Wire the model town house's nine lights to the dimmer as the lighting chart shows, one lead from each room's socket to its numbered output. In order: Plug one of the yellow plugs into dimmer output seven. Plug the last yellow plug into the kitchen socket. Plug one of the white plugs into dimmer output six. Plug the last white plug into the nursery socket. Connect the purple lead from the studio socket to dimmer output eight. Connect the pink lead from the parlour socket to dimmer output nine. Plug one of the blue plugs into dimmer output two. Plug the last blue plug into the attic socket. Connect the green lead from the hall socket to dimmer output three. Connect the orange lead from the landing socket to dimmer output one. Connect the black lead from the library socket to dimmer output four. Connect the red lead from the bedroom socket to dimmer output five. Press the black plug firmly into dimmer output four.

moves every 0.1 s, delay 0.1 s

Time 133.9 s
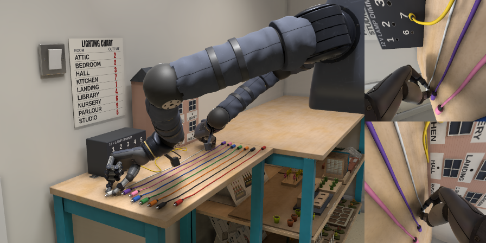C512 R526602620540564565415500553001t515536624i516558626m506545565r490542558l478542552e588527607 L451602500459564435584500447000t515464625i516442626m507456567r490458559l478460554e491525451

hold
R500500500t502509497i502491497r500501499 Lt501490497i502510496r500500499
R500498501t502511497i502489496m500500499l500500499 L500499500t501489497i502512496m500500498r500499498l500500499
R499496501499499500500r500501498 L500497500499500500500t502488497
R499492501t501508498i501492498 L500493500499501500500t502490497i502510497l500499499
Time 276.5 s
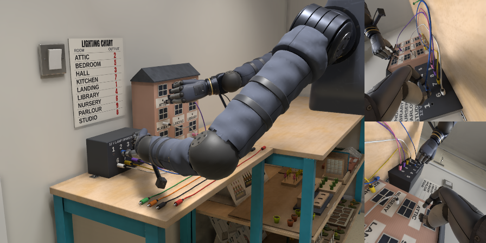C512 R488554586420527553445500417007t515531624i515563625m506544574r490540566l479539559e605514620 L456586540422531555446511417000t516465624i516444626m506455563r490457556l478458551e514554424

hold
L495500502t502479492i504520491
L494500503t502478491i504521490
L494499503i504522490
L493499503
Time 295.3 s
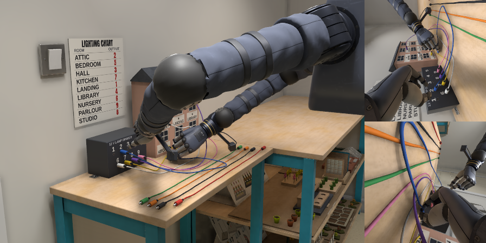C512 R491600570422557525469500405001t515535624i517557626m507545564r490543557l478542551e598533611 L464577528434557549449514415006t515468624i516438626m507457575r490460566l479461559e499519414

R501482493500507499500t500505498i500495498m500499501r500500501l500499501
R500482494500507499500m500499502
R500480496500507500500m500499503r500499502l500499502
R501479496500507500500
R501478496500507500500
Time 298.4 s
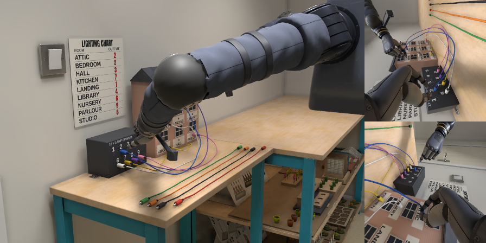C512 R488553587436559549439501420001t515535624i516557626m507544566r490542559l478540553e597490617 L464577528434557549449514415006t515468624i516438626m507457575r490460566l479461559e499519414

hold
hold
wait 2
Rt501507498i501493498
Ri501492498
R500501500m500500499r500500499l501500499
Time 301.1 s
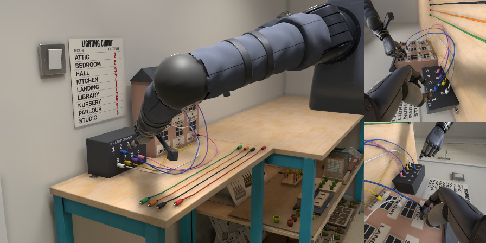C512 R486553588436559550438500421000t516535624i516556626m507545563r489543556l478541551e595490617 L464576528434557549449514415006t515468624i516438626m507457575r490460566l479461559e499519414

R496500504
R496500505
hold
hold
R496500505t501520492i504480491
R495500505t501522491i504478490
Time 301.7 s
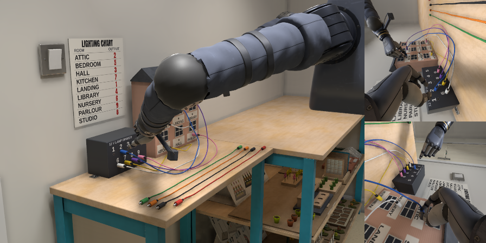C512 R486553588436559550438500421000t516535624i516556626m507545563r489543556l478541551e595490616 L464576528434557549449514415006t515468624i516438626m507457575r490460566l479461559e499519414

R495500506
hold
R495500507
R495500507
R494500507
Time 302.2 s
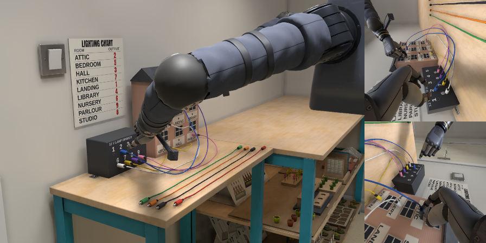C512 R486553588436559550438500421000t517536624i518556626m507545563r489543556l478541551e595490616 L464576528434556549449514415006t515468624i516438626m507457575r490460566l479461559e499519414

hold
R496501505
hold
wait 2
R498501504t501520492i502479491
R499501503t500518494i501482493
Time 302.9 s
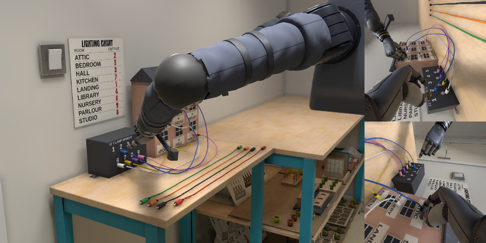C512 R485553588436559550438500421000t516536624i518556626m507545563r489543556l478541551e595490616 L464576528434557549449514415006t515468624i516438626m507457575r490460566l479461559e499519414

R500501503t500516495i501484494
R500500503t501514495i503485494
Ri503485494
R499500502t502512496i503486495
Rt501512496i502486495
hold
R500501502t501509497i501490496
R501501501t501503499i501496499 L500500499501499501500
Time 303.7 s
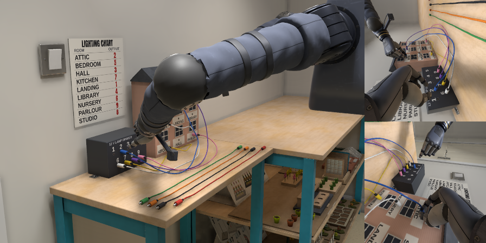C512 R486553588436559550438500421000t516536624i517557626m507545563r489543556l478541551e595490616 L464577528434557549449514415006t515468624i516438626m507457575r490460566l479461559e499519414

R502500500t500499500i500501500 L501500498502497501500
R503499499t500498500i500502500 L502501497503495502500
R505497497t500496500i500502500 L503501495504493502500
R509494494i500502499 L504502493504492502500
R511491493501500501500t500499500e506493502 L504501492504491502500
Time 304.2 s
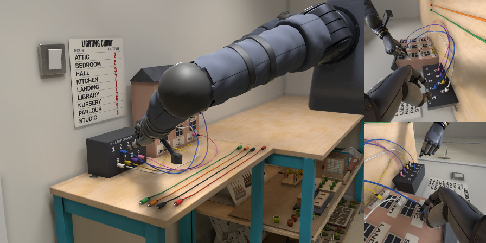C512 R487553588437558551438500422004t515534624i517560626m507545563r489543556l478541551e596490617 L464577527429553546455517412006t515468624i516438626m507457575r490460566l479461559e502523411

R512490493501501502500m500501503r500500503l501499503 L503502492504491502500e509512493
R514491493501501502500i499501500m500500505r500498506l500499503 L503502492502492501500
R515492494501501501500t500500501m500497506r501496505l501497504 L504502492500492499500
R518494497501503500500m499498506r500498505l501499504 L504502491499490499500
R523497500500507500500t500499500m499501504r500501503l501499504 L505503490499489500500
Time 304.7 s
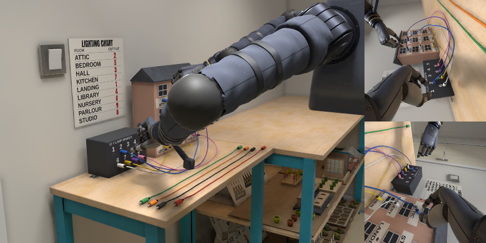C512 R494548584436556552437500423006t515532624i516562625m507544568r490541561l478540554e601488619 L466578522421550536470521407006t515468624i516438626m507457575r490460566l479461559e505526408

R528499504500510501500m499501504r500501503 L506503488498489500500
R531503506501513501500m500500502r500500502l500500502 L506504487497488499500
R532507508501516500500m500500502e509506504 L505505488497487499500
R533509509500517500500m500500501r500499501 L504506488496487500500
R533510509500518500500m500500501 L503506487496486500500
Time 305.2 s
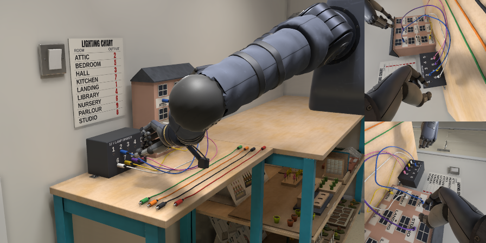C512 R510548587448555565422500437007t515532624i516562626m506544573r490541565l479539559e608491622 L468580514416552516492517402006t515468624i516438626m507457575r490460566l479461559e505527408

R530511510501518500500 L503505486496486499500
R528512510501518500500 L503505486496486499500
R524514510501517499500 L503505487496486499500
R521517510501516499500e492512498 L504505487496486499500
R521520510501516500500 L504505488496486500500
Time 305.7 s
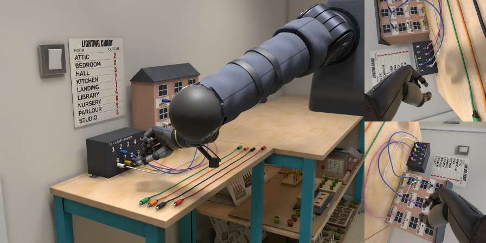C512 R527554593471555579406500466007t515531624i516562626m506544574r490540566l479539559e609498623 L470583505416553490518509402006t515468624i516438626m507457575r490460566l479461559e505532411

R521521510501517500500 L503506489497487500500
R521523510501517500500 L503507491498487500500
R519524510501516500500e491518495 L503508491498486499500
R517523510501516499500 L503509491498486499500
R516522509500516499500 L502510490498485500500
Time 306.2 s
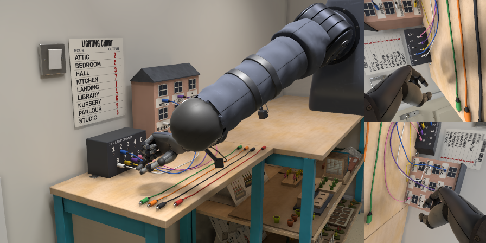C512 R540566599497554584400500496007t515531624i516562626m506544574r490540566l479539559e605507621 L472587498423553466543504410006t515468624i516438626m507457575r490460566l479461559e506538417

R514522507500515500500 L503510490499484500500
R511522507501515500500 L503509490499485499500
R509522506501515500500 L502509490499485499500
R508522505500514500500e491518492 L500509491499485499500e500511514
R507525506500514500500 L501508492499486499500
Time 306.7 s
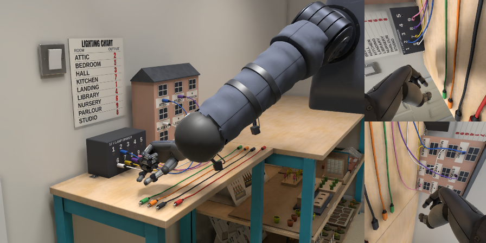C512 R548579603522553582403500526007t515531624i516562626m506544574r490540566l479539559e602519618 L474592492436553444567502426006t515468624i516438626m507457575r490460566l479461559e507546424

R506528506500514500500 L501508493499487500500
R505528505500514500500 L501507493499489500500
R503525504500512500500 L501505494499491500500
R501518503500508500500 L500503495500494500500
R501512502500505500500 L500502497500496500500
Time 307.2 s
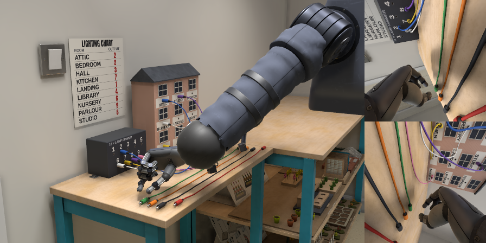C512 R552593606543553573414500550007t515531624i516562626m506544574r490540566l479539559e599530613 L475596487451553430582500443006t515468624i516438626m507457575r490460566l479461559e508551429

R500506500 L499501499
R500502500500501500500
hold
hold
R500502500 L500502500
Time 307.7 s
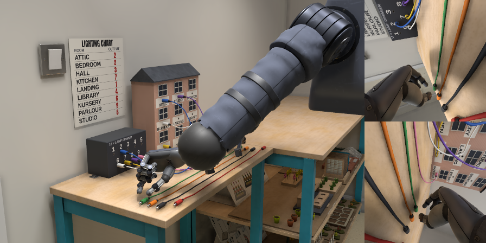C512 R552597606547553571416500555007t515531624i516562626m506544574r490540566l479539559e598533611 L474597486454552428584500446006t515468624i516438626m507457575r490460566l479461559e509552430

R499505500e497500498 L501504501501499500500
R499508500 L501507501
R499509500500501500500 L500508501
R500507500 L500508501
R500504501 L500506500
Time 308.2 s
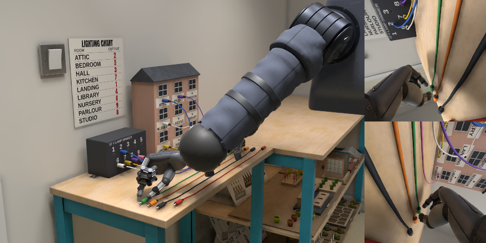C512 R551600606547553571417500555007t515531624i516562626m506544574r490540566l479539559e597534610 L475599487455553428585500447006t515468624i516438626m507457575r490460566l479461559e509553431

R499504501 L500505500
R499503501 L499504501
R498502501 L498503502
R498501501 L498502501
hold
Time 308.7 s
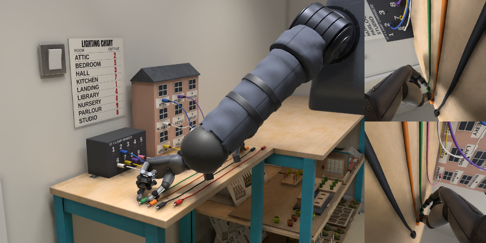C512 R551602607547553571417500555007t515531624i516562626m506544574r490540566l479539559e597535609 L474602487455553428585500447006t514468624i516438626m507457575r490460566l479461559e510554432

hold
hold
Li500500499
R499501500
hold
R500501500
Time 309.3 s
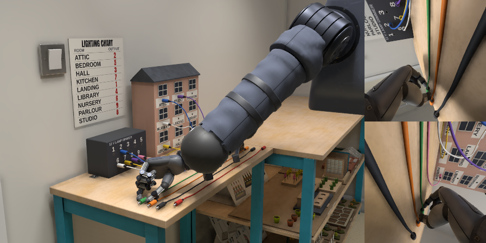C512 R551602607547553571417500555007t515531624i516562626m506544574r490540566l479539559e597535609 L474602487455553428585500447006t514468624i516439625m507457575r490460566l479461559e510554432

hold
hold
Rt500504500i500495500 Lt500495500i500503501
hold
Rt500504500i501494500 Li500504500
Rt500504500i501493499 Lt501500500i501505500
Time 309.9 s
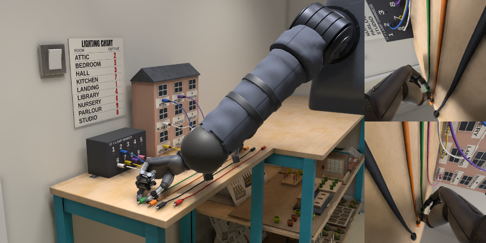C512 R550602607547553571417500555003t515534624i515560626m506544574r490540566l479539559e597535609 L474602487455553428585501447002t514465624i515440626m507457575r490460566l479461559e510554432

R501501500500500500500t500500499i501496499 Lt501496499i501506498m500500499r500500499
Rt500504499i501493498m500500499r500500499 Lt501493498i501509497m500500497r500500497l500500498
Rt501507498i502491497m500500497r500500497l501500497 Lt501492497i501507497
Lt501493498i501505499m500500497r500500497l500500497
Rt501507498i502491497m500500497r500500497 Lt501494499i501504499m500500497r500500497
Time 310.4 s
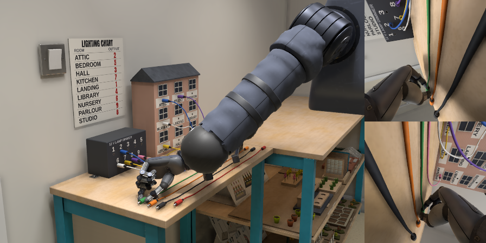C512 R550602607547553571417500555001t515535624i516558626m506544573r490540565l479539558e597535609 L474602487455553428585501447000t515465624i516442625m507457572r490460564l479461558e510554432

Rm500500497r500500497l500500498 Li501505499m500500497l500499498
Ri501491497m500500497l500500498 Lm500500497r500499498
Rm500500497r500500497l500500498 Ll500499499
hold
Rm500500497r500501498l500501498 Li501506498
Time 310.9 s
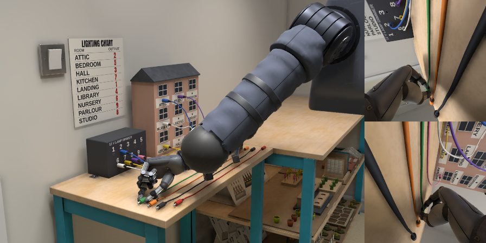C512 R550602607547553571417500555000t515536624i516558626m506544568r490540561l479539555e597535609 L474602487455553428585501447000t515464625i516442626m507456568r490459561l479460555e510554432

R500501500 Lt501493498i501507498l500500499
Rt501510497i502488496m500500497r500501498 L499500499t501489496i502511496m500499498r500499498l500500498
R500499499t501511497i502487496m500501498r500501498l500501499 L499498499t501487496i502512496m500500497
R500497499500499500500m500501498l500501499 L499495500t500491497i501509497m500500497r500499497l500499498
R500493499t502510497i502489496r500501499l500501499 L499491500500501500500t500494498i500506498m500500498
R500490499500499500500t501506498i501493498r500501499 L500489500m500499500r499500500l501500500
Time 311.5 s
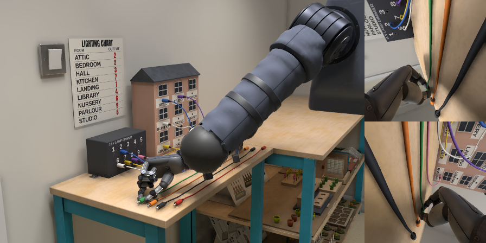C512 R550602607547553571416500555001t515535624i516557626m506545564r490541557l478541552e597535609 L474601487455553428585500447000t515464624i516442626m507456565r490458558l478459553e510553432

R499489499500498500500t501505498i501495498m500499501r500501500l500500501 L500489501500502500500t501494498m500500501
R498490500500498500500m500499502r500500501 L500489502500503500500i501506498m500500502l500501501
R498490500500498500500m500499503r500500502 L500490504
R498491500500497500500l501499501 L500492505499503500500
R497492500500496500500 L501494506499504500500
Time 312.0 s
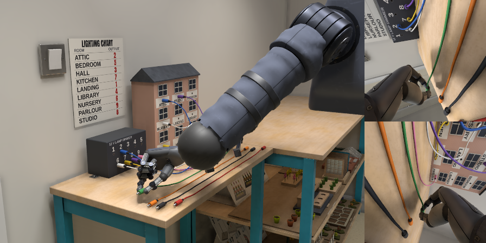C512 R550596606544553573415500552001t515535624i516558626m506544565r490542558l478541552e597532611 L473596488452553430583500444001t515464624i516442626m507456566r490458558l478460553e508551430

R497493501500494500500e501490505 L502496507500505500500e496495500
R496494502500492501500 L502496508501507500500
R495494503500489501500 L501496510500510500500
R494493504500487501500 L500496512500512500500
R493493506500486502500 L500495513500513500500
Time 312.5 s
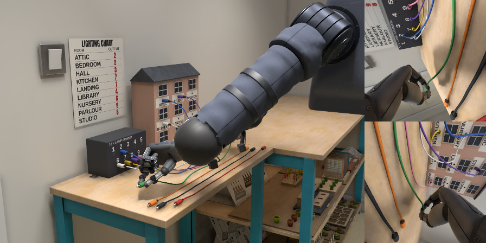C512 R547592607533553578408499540001t515535624i516558626m506544566r490542559l479540553e599527614 L474593493444553437575500434001t515464624i516442626m507456566r490458558l478460553e507549430

R491494507500485502500 L499495513501514500500
R490494507500483502500e513483511 L498496514501515500500
R489494508500482502500 L498496515501516500500
R490495508500482502500l500500501 L498496516501517500500
R490496508500482503500t501506499i501493498e524491510 L498497517501517500500
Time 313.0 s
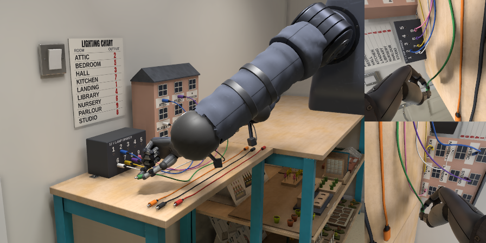C512 R541589611506554584401496510001t515535624i516558626m506544566r490542559l479540553e606519620 L472591501428553455554501416001t515464624i516442626m507456566r490458558l478460553e505545426

R489496508499482503500t501507498i501492498l500501500e527495509 L498497517500517500500t501493498r500500501l501500501
R490497507499483503500t501509498i501491498m500500499r499500499l500501499 L498497516501517500500t501492498i501507498l501500500
R490497507500483503500t501510497i501490497m500501498r499501498l500501498e526498506 L498497515501516500500t501491497i501509497m500500499r500500499l500499499
R490497506500484503500t501511497i502489496m500501497 L498497515501516500500t501490497i502510497m500500498r500499498
R490498505500485503500t501512496i502488495r500501498 L497497514501515500500t501491497i502509497m500500497r500499498l500499498
